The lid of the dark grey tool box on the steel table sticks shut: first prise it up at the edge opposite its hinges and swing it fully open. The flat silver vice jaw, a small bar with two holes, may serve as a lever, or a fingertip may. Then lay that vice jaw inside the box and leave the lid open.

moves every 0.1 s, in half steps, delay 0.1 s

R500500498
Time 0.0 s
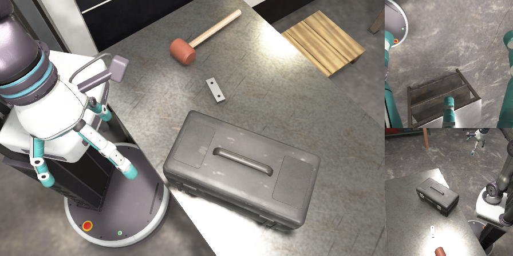C566 R467601286525594475495475403119t500431623i559534623m441534623e416568338

Rt500497499i503502499m497502499
Rt500487494i511506494m489506494
Rt500476485i521512485m479512485
Rt500472479i525514479m475514479
Rt500478481i520512480m480512480
hold
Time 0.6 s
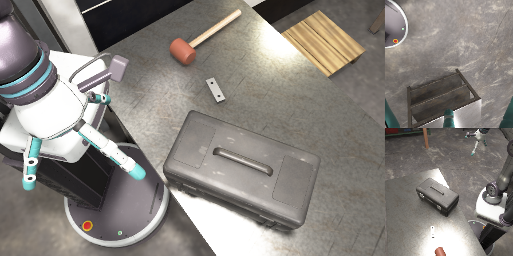C566 R467601286525594475495475403119t500406607i580546609m420546609e415568338

hold
hold
R502504499
R517516508499494498500
R532530520495486495500
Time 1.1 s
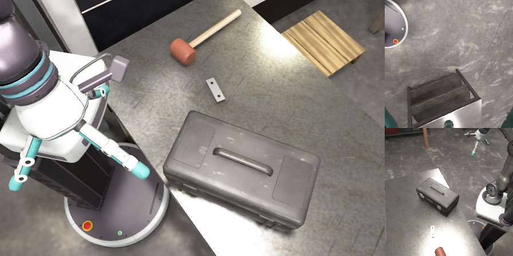C566 R468602286525593475495475403119t500399600i587550600m413550600e415568338

R546544530492478492500
R556556541491474487500
R568568552491470485500
R574576559492468484500
R574580566492466484500
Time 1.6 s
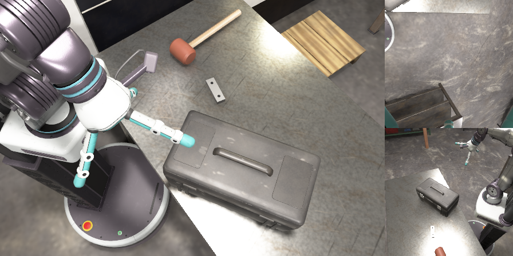C566 R482617296540588475514467407119t500399600i587550600m413550600e411568340

R573580570492466484500
R573582573494466482500
R572584577494466482500
R567582580496468483500
R564578582496468483500
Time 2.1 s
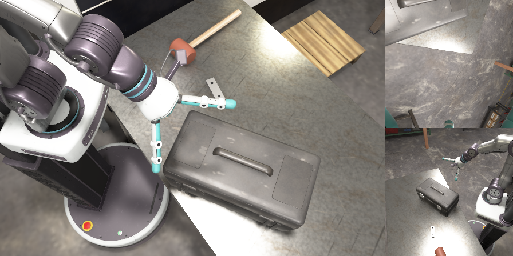C566 R501638313558580484536457417119t500399599i587550600m413550600e416568337

R558578580496468483500
R554580581496468483500
R549582584496470484500
R547584586496470484500
R544582587496470484500
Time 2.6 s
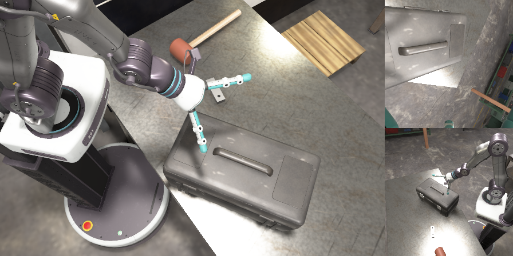C566 R515660334572570498550447431119t500399599i587550600m413550600e440571335

R540582588496470484500
R538580588497472487500
R536580587497472489500
R536580587497474489500
R536582589496474491500
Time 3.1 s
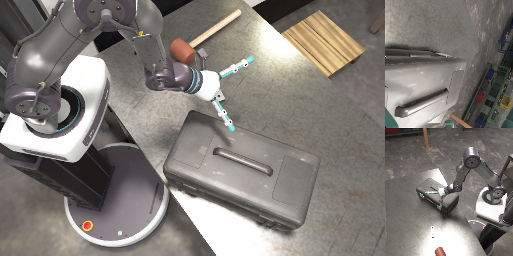C566 R527681357578562514559438448119t500399599i587550600m413550600e467588345

R534586589495474497500
R529590581493478502500
R522594561493484511500
R513596538494490517500
R503592513494496517500
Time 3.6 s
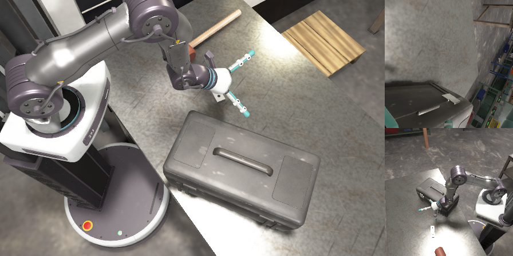C566 R535706377572565524568437463119t500399599i587550600m413550600e481611357

R497580497497500512500
R496562491499502506500
R498544493
R497522495
hold
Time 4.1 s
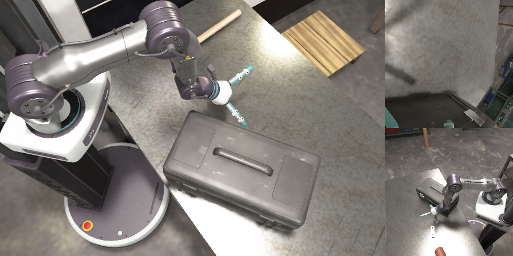C566 R535723377567570523573442465119t500399599i587550600m413550600e485626360

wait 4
R499498496
hold
R499498496
hold
hold
R496502484499504504500
R492504473499506506500
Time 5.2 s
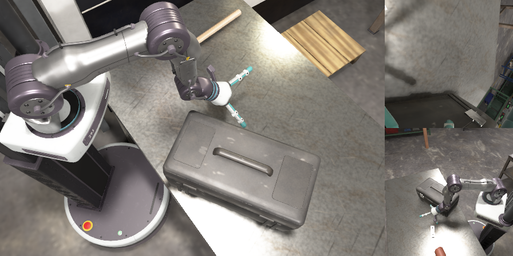C566 R535724376567571522573442465119t500399599i587550600m413550600e486627360

R493504471499506504500
R497504472499506504500
R499502477
R502500482500502500500
R505498487500502500500
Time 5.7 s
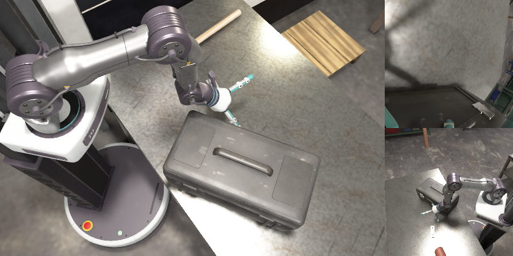C566 R534725370565573519574444462119t500399599i587550600m414550601e486627357

R505498489500502500500m497502496
R504492491m496502495
R502488492m495503493
R499486494m495503492
R498484493m494504491
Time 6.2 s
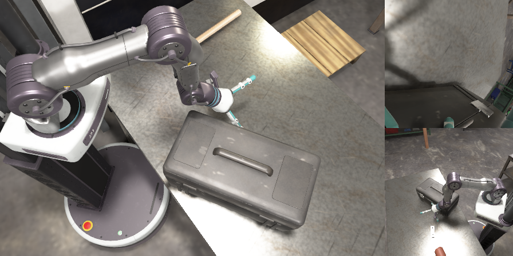C566 R535724369566573518573444461119t500398599i587550600m415549603e487626356

R498480491m494504490
R499474489
R499466487500502500500m493504489
R499462485m493504489
R498466483m493504488
